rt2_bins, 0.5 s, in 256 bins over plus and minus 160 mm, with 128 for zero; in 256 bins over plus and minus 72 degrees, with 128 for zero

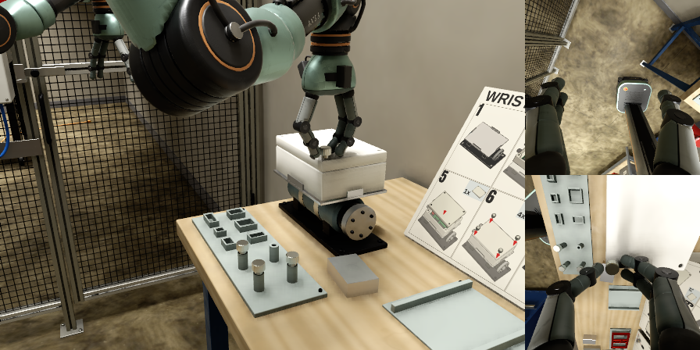R 446 -358 179, 0 1 -100, 89 -45 0, 23, tips 0 -21 146, 12 19 147, -12 19 147. L 547 297 242, 0 0 -100, 0 -100 0, 126, tips 0 75 145, 12 -74 147, -12 -74 147. Base. Camera -179 -666 384, 77 54 -34, 57 -82 -1

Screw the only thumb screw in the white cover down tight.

0 128 128 128 127 129 215 206 128 128 128 128 128 128 128 128 128 128 128 128 128 128 128 0 128 128 128 128 128 128 128 128 128 128 128 128
